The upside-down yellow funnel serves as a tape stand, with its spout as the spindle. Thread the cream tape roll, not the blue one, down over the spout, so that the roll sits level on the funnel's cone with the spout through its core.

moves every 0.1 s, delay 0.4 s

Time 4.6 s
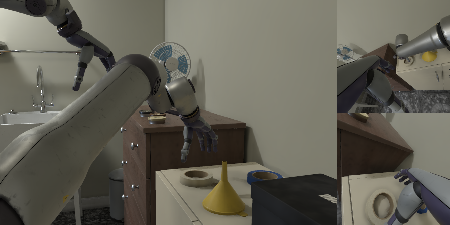C507 R521567495500600500557500582106t516475629i530627630m505628631r481628627 L451507454499600500428499431106t517512636i528385637m505384638r482384634

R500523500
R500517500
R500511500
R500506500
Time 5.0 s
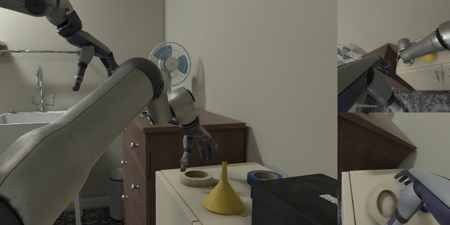C507 R520576495500600500557500582106t516475629i530627630m506628631r481628627 L451507454499600500428499431106t517512636i528385637m505384638r482384634

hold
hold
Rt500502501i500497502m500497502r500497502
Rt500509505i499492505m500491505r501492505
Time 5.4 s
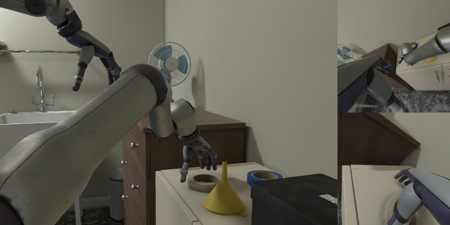C507 R520584495500600500557500582106t516475629i530627630m505628631r481628627 L451507454499600500428499431106t517512636i528385637m506384638r482384634

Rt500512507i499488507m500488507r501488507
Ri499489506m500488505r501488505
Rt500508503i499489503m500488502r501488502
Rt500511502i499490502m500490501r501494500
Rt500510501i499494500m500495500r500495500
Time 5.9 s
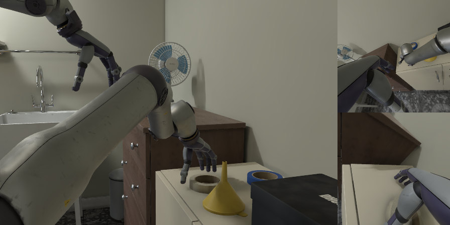C507 R520584495500600500557500582106t516480632i529622633m506622634r482622630 L451507454499600500428499431106t517512636i528385637m505384638r482384634

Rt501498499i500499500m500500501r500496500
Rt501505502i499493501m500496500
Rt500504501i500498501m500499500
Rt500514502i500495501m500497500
